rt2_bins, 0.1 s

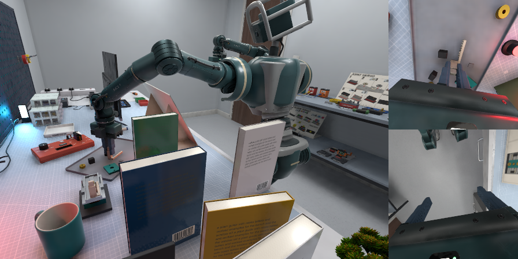R 416 15 289, 0 0 -100, 0 100 0, 110. L 171 704 41, 0 0 -100, -72 -69 0, 15. Base. Camera -589 766 432, 79 -48 -38, -50 -86 5

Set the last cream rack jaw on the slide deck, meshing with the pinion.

0 128 128 128 128 128 128 0 128 129 136 130 127 119 255 128 128 128
